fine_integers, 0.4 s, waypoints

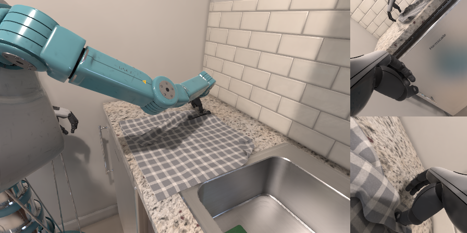R 624 -484 930, 28 -22 -93, 77 63 9, 54, tips 15 13 124, 21 81 125, 4 82 125. L 307 32 861, 12 -13 -98, -66 73 -18, 10, tips 15 -34 124, 21 -59 125, 4 -60 125. Camera -243 -619 1324, 85 25 -46, 30 -95 5
62358,-48430,92961,12067,25078,-1017,5385,1545,1293,12431,2071,8148,12491,444,8208,12544,30699,3206,86072,-11010,28644,-2571,985,1513,-3439,12419,2078,-5893,12536,423,-5954,12490

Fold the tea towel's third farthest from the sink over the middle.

62115,-48594,92543,12070,25101,-936,5676,1689,981,12469,2061,8233,12521,464,8283,12522,30717,3163,86035,-11011,28648,-2559,994,1519,-3448,12419,2104,-5867,12525,425,-5972,12498
